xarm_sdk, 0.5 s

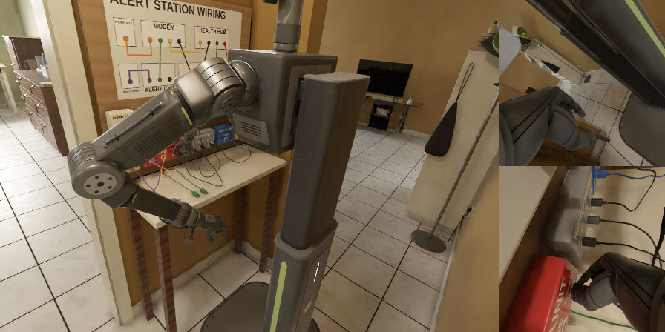R 553 15 913, 64 41 -65, -9 -80 -59, 2, tips 14 30 103, 13 53 105, 5 37 53, -8 36 47, -18 35 43. L 153 124 755, 7 -27 -96, 43 88 -22, 17, tips 12 -19 104, 13 -60 105, 5 -37 62, -8 -33 56, -18 -33 50. Base. Camera -368 602 1386, 58 -69 -44, -74 -67 7
right.set_servo_cartesian([553.1, 15.2, 912.7, -137.7, -28.0, -29.8])
right.set_gripper_position(24)
right.move_thumb(13.9, 30.3, 103.3)
right.move_index(12.7, 52.9, 105.3)
right.move_middle(5.1, 37.4, 52.7)
right.move_ring(-8.5, 35.7, 46.7)
right.move_little(-18.2, 35.1, 42.7)
left.set_servo_cartesian([152.9, 124.1, 755.2, -167.3, 10.0, 156.0])
left.set_gripper_position(178)
left.move_thumb(12.1, -18.9, 104.4)
left.move_index(12.8, -60.0, 105.3)
left.move_middle(4.8, -36.8, 61.7)
left.move_ring(-8.4, -33.4, 55.6)
left.move_little(-18.0, -32.9, 49.8)
base.move(0.0, 0.0, 0.0)

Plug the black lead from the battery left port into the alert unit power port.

right.set_servo_cartesian([557.7, 12.5, 913.0, -137.5, -28.0, -29.9])
right.set_gripper_position(0)
right.move_thumb(19.3, 46.5, 96.7)
right.move_index(16.8, 30.9, 96.2)
right.move_middle(5.0, 37.5, 52.7)
right.move_ring(-8.9, 35.2, 47.2)
right.move_little(-17.9, 35.1, 42.7)
left.set_servo_cartesian([153.8, 124.6, 754.8, -167.3, 10.0, 156.0])
left.set_gripper_position(179)
left.move_thumb(12.2, -18.8, 104.4)
left.move_index(12.6, -59.4, 105.2)
left.move_middle(4.7, -37.1, 61.3)
left.move_ring(-8.5, -33.4, 55.6)
left.move_little(-17.9, -33.0, 49.6)
base.move(0.1, 0.0, 0.0)
